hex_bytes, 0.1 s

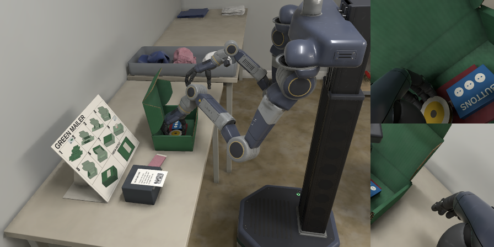R 13 673 1332, -26 96 0, -96 -26 -5, 96, tips 15 -9 124, 21 101 126, 4 103 126, -13 104 121, -28 103 103. L -107 780 1094, 2 100 -1, 99 -2 -11, 51, tips 15 -11 125, 21 -76 126, 4 -78 126, -12 -70 122, -27 -72 109. Base. Camera 812, -4 56 83, 100 8 0

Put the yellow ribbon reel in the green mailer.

800800800800800800000800800800800800800800800800800800800800800800800800800800800800A037FE89181B7FE7B48107FA7C3810800800800800800800800800800
